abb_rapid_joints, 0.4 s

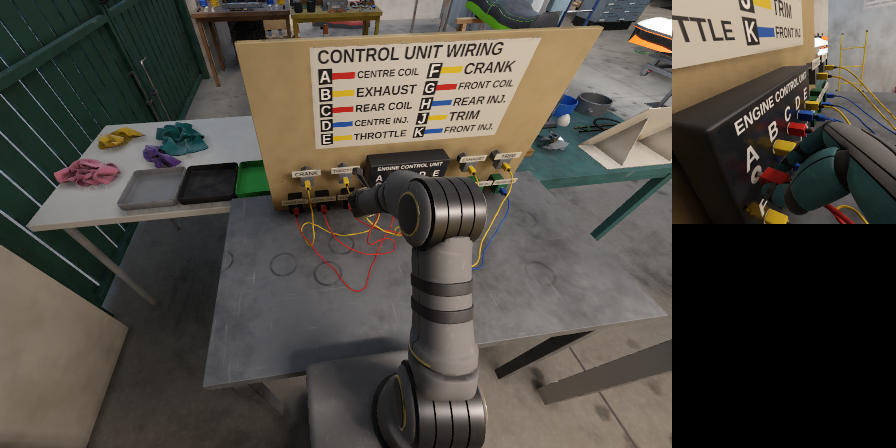R joints 8 35 12 103 74 -42 13, 629 -79 138, 78 5 -63, 6 -100 0, 4, tips 14 28 104, 13 51 105, 5 38 53. Torso joints 587. Base. Head -8 49. Camera 17 148 707, 65 -9 -75, -14 -99 0
MoveAbsJ [7.8,35.2,12.2,103.3,74.4,-42.1,12.8], vmax, fine, tool0;
g_MoveTo 4.3;
Set_thumb [13.9,27.6,104.4];
Set_index [13.0,51.3,105.2];
Set_middle [5.4,37.8,53.2];
Set_torso [587.5];
Set_base [0.0,0.0,0.0];
Set_head [-8.1,49.0];

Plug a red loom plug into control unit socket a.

MoveAbsJ [7.8,36.0,12.1,102.1,74.7,-42.0,12.1], vmax, fine, tool0;
g_MoveTo 0.0;
Set_thumb [14.6,35.6,101.9];
Set_index [13.6,44.0,103.1];
Set_middle [5.3,37.9,53.4];
